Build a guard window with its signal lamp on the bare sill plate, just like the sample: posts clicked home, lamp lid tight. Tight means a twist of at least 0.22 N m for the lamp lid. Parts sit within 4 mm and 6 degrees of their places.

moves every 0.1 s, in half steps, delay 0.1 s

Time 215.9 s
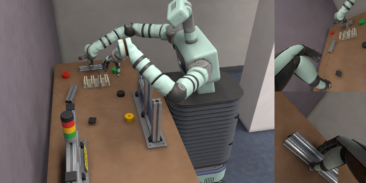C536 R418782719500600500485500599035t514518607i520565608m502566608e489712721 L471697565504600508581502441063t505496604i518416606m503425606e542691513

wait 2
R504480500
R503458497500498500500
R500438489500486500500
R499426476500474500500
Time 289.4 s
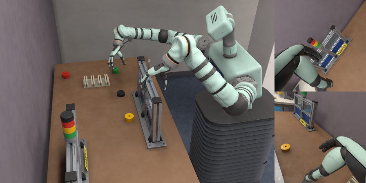C536 R478738644532587462424500435071t512498605i517581606m503581605e548715704 L518670491503600494600497504059t510496604i518424605m504425605e592675475

R586576569
R588576570
R588572570
R588566568
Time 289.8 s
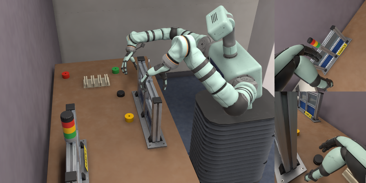C536 R496755660532587462424500435071t512498605i517581606m503581605e567716719 L518670492503600494600497504059t510496604i518424605m504425605e592675475

R586560565e576478536
R577552559e563482527
R567540548e557508520
R553532538e547526513
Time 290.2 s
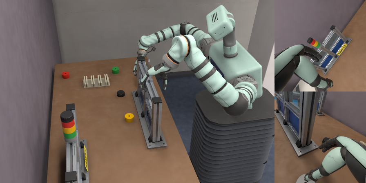C536 R513767672532587462424500435071t512498605i517581606m503581605e583714726 L518671492503600494600497504059t510496604i518424605m504425605e592676475

R536528524e530528506
R518524510
R507514503
hold
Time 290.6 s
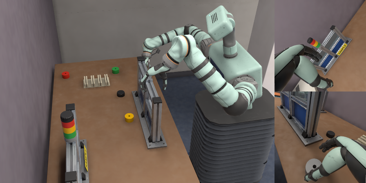C536 R517773676533587462424500435071t512498605i517581606m503581605e588718727 L518670492503600494600497504059t510496604i518424605m504425605e592675475

hold
hold
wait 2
R503516499
R503536499
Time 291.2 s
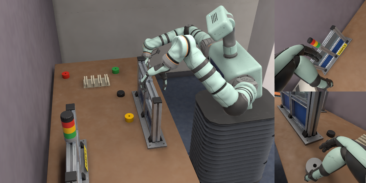C536 R517773676533587463424500435071t512498605i517581606m503581605e588719727 L518670492503600494600497504059t510496604i518424605m504425605e592675475

R503540499
R502534501
R502518501
R503504499
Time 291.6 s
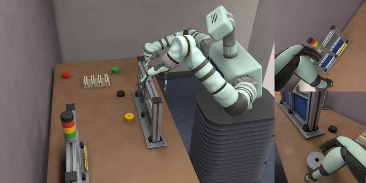C536 R517782676533586462424500435071t512498605i517581606m503581605e587725726 L518671492503600494600497504059t510496604i518424605m504425605e592675475

hold
hold
Rt501501500m500498500
Rt501506500i500494500m500492500
R504496500t500510500i500490500m500488500
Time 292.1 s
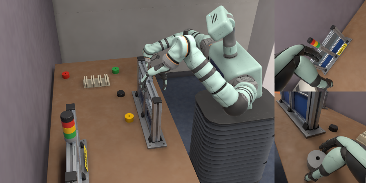C536 R517782676533587462424500435070t512498605i517581606m503580605e587725726 L518670492503600494600497504059t510496604i518424605m504425605e592675475

R504498500m500488500
Rt500509499i500491499m500488499
Rt500509500i500491500m500489500
Rt500509500i500490500m500495500
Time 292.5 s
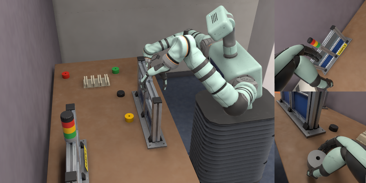C536 R517782676533587462424500435047t513509605i517569605m503566605e588725726 L518670492503600494600497504059t510496604i518424605m504425605e592675475

Rt500501500i501500500m500499500
R503494499t500508499i500498499m500498499
R503478499t501515498i500495499m500495498
R503460499t501516498i499493499
